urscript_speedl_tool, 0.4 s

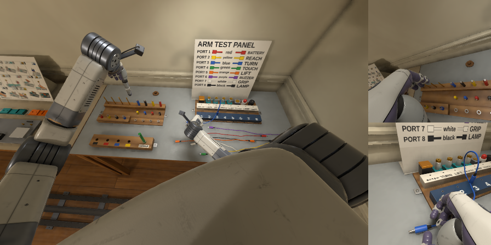R 40 712 461, -36 86 37, 72 1 70, 13, tips 17 27 106, 17 67 107, 7 44 74, -10 40 66, -22 39 59. L -255 385 445, 0 100 0, 46 0 -89, 96, tips 15 12 123, 21 -106 124, 4 -106 125, -13 -107 122, -28 -104 102. Base. Camera 741, 0 84 54, 100 0 0

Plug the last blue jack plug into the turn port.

speedl(in_tool([-0.007, 0.000, 0.068, 0.01, 0.00, -0.01]), a=5) # right
rq_move(220) # right
set_thumb([0.000, 0.000, 0.000]) # right
set_index([0.000, 0.000, 0.000]) # right
set_middle([0.000, 0.000, 0.000]) # right
set_ring([0.000, 0.000, 0.000]) # right
set_little([0.000, 0.000, 0.000]) # right
speedl(in_tool([0.000, 0.000, 0.000, 0.00, 0.00, 0.00]), a=5) # left
rq_move(0) # left
set_thumb([0.000, 0.000, 0.000]) # left
set_index([0.000, 0.000, 0.000]) # left
set_middle([0.000, 0.000, 0.000]) # left
set_ring([0.000, 0.000, 0.000]) # left
set_little([0.000, 0.000, 0.000]) # left
set_base([0.000, 0.000, 0.000])
